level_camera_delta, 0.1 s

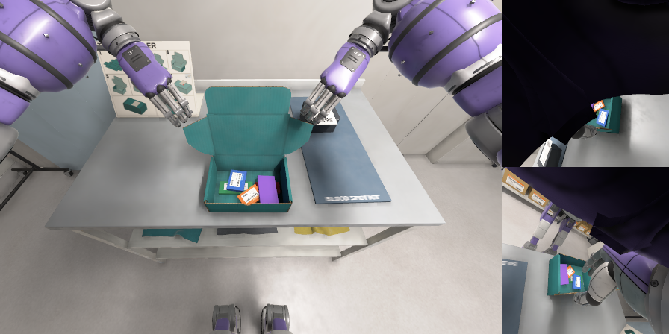R 164 281 363, -28 96 10, -55 -7 -83, 47, tips 15 16 124, 22 77 125, 4 77 125, -12 78 121. L -184 274 346, 22 97 9, -64 8 76, 47, tips 15 -16 124, 21 -78 125, 4 -78 125, -12 -78 122. Base. Head 0 54. Camera 1351, 0 81 58, 100 0 0

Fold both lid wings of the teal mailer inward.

R495514504501498501499t500500500i500500500m500500500r500500500 L508508513505514494501t500500500i500501500r500500500 B500500500 E501500
